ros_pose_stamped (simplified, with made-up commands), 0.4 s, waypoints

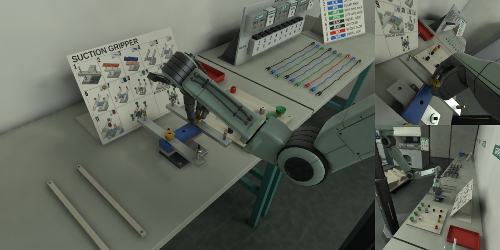R 279 -534 106, -5 0 -100, -82 -58 5, 25, tips 19 34 149, 31 78 150, 8 77 150, -13 52 67. Base. Camera 611 143 669, -32 -71 -62, -93 36 6
pose: {position: {x: 0.2786, y: -0.5343, z: 0.1057}, orientation: {x: 0.888, y: -0.460, z: -0.024, w: 0.014}}
gripper: {position: 0.0245}
thumb: {thumb_x: 0.0187, thumb_y: 0.0341, thumb_z: 0.1488}
index: {index_x: 0.0313, index_y: 0.0783, index_z: 0.1503}
middle: {middle_x: 0.0084, middle_y: 0.0770, middle_z: 0.1496}
ring: {ring_x: -0.0133, ring_y: 0.0517, ring_z: 0.0672}
base: {forward: 0.0000, left: 0.0000, turn_left: 0.000}

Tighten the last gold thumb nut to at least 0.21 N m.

pose: {position: {x: 0.2787, y: -0.5343, z: 0.1056}, orientation: {x: 0.890, y: -0.455, z: -0.024, w: 0.014}}
gripper: {position: 0.0324}
thumb: {thumb_x: 0.0187, thumb_y: 0.0301, thumb_z: 0.1488}
index: {index_x: 0.0314, index_y: 0.0823, index_z: 0.1503}
middle: {middle_x: 0.0084, middle_y: 0.0810, middle_z: 0.1496}
ring: {ring_x: -0.0133, ring_y: 0.0497, ring_z: 0.0732}
base: {forward: 0.0001, left: 0.0000, turn_left: 0.000}
